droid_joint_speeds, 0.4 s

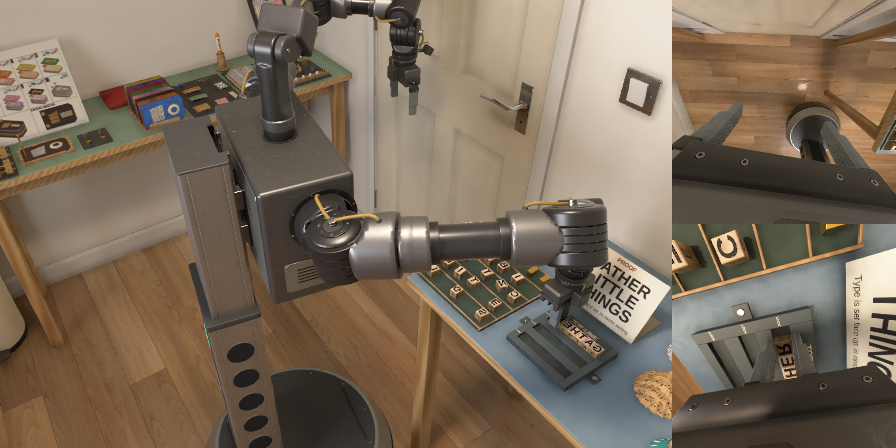R joints 101 30 -127 88 -58 10 -133, 568 -297 25, 0 0 -100, 98 19 0, 23. L joints 124 48 -121 93 -84 21 130, 524 426 225, 0 0 -100, 0 -100 0, 110. Torso joints 680. Base. Camera -189 -1001 1070, 25 73 -63, 93 -36 -4

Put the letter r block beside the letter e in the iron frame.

[0.00, 0.00, 0.00, -0.01, 0.00, 0.00, -0.01, 1.00, 0.00, 0.00, 0.00, 0.00, 0.00, 0.00, 0.00, 0.00, 0.000, 0.000, 0.000, 0.000]
